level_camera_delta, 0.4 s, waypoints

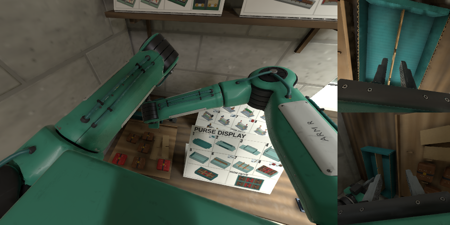R -68 504 390, -1 86 51, -4 51 -86, 50. L -173 605 584, 1 100 0, 23 0 97, 26. Base. Head 17 49. Camera 1534, 0 75 66, 100 0 0

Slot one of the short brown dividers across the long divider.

R499511483473545512500 L504451469492458490500 B500500500 E501500
